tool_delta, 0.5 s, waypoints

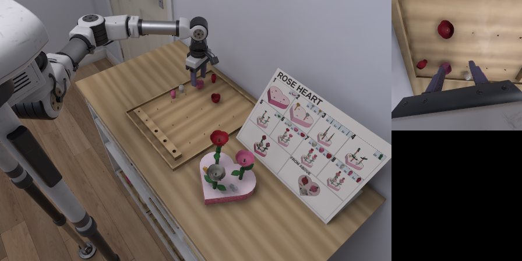R 10 760 926, 0 100 -1, -56 -1 -83, 57. Base. Camera 858, 0 76 65, 100 0 0

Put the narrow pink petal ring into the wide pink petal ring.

R473458525501499500500 B500500500
